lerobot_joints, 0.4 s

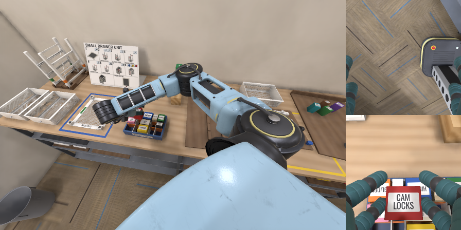R joints 80 25 -96 98 -137 109 33, 531 -169 941, 43 -57 -70, -79 -61 1, 35, tips 19 -26 131, 19 25 131, -19 27 131, -19 -27 131. L joints 3 104 18 105 -70 106 -70, 378 427 1142, 0 0 -100, 0 -100 0, 112, tips 19 66 131, 19 -66 131, -19 -66 131, -19 66 131. Torso joints 707. Base. Head -41 53. Camera 110 -48 1399, 45 -40 -80, -66 -75 0
{"right_j1.pos": 80.3, "right_j2.pos": 24.8, "right_j3.pos": -96.2, "right_j4.pos": 97.9, "right_j5.pos": -137.0, "right_j6.pos": 108.7, "right_j7.pos": 33.5, "right_grip.pos": 31, "right_thumb_x.pos": 18.8, "right_thumb_y.pos": -25.6, "right_thumb_z.pos": 130.9, "right_index_x.pos": 18.6, "right_index_y.pos": 25.4, "right_index_z.pos": 131.0, "right_middle_x.pos": -18.6, "right_middle_y.pos": 27.3, "right_middle_z.pos": 131.3, "right_ring_x.pos": -18.6, "right_ring_y.pos": -27.1, "right_ring_z.pos": 131.3, "left_j1.pos": 2.8, "left_j2.pos": 104.2, "left_j3.pos": 18.1, "left_j4.pos": 105.3, "left_j5.pos": -70.2, "left_j6.pos": 105.7, "left_j7.pos": -70.0, "left_grip.pos": 100, "left_thumb_x.pos": 18.6, "left_thumb_y.pos": 66.1, "left_thumb_z.pos": 131.1, "left_index_x.pos": 18.6, "left_index_y.pos": -66.1, "left_index_z.pos": 131.0, "left_middle_x.pos": -18.6, "left_middle_y.pos": -66.1, "left_middle_z.pos": 131.0, "left_ring_x.pos": -18.6, "left_ring_y.pos": 66.1, "left_ring_z.pos": 131.0, "t1.pos": 707.2, "forward.pos": 0.0, "left.pos": 0.0, "turn_left.pos": 0.0, "pan.pos": -41.5, "tilt.pos": 52.8}

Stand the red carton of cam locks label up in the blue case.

{"right_j1.pos": 83.7, "right_j2.pos": 9.6, "right_j3.pos": -104.6, "right_j4.pos": 83.9, "right_j5.pos": -129.7, "right_j6.pos": 102.3, "right_j7.pos": 38.7, "right_grip.pos": 32, "right_thumb_x.pos": 18.8, "right_thumb_y.pos": -25.7, "right_thumb_z.pos": 131.0, "right_index_x.pos": 18.6, "right_index_y.pos": 26.1, "right_index_z.pos": 130.4, "right_middle_x.pos": -18.6, "right_middle_y.pos": -11.6, "right_middle_z.pos": 113.3, "right_ring_x.pos": -18.6, "right_ring_y.pos": 11.4, "right_ring_z.pos": 113.8, "left_j1.pos": 2.9, "left_j2.pos": 104.3, "left_j3.pos": 18.1, "left_j4.pos": 105.5, "left_j5.pos": -70.0, "left_j6.pos": 105.7, "left_j7.pos": -69.8, "left_grip.pos": 100, "left_thumb_x.pos": 18.6, "left_thumb_y.pos": 66.1, "left_thumb_z.pos": 131.1, "left_index_x.pos": 18.6, "left_index_y.pos": -66.1, "left_index_z.pos": 131.0, "left_middle_x.pos": -18.6, "left_middle_y.pos": -66.1, "left_middle_z.pos": 131.0, "left_ring_x.pos": -18.6, "left_ring_y.pos": 66.1, "left_ring_z.pos": 131.0, "t1.pos": 707.1, "forward.pos": 0.1, "left.pos": 0.1, "turn_left.pos": 0.0, "pan.pos": -41.3, "tilt.pos": 52.7}
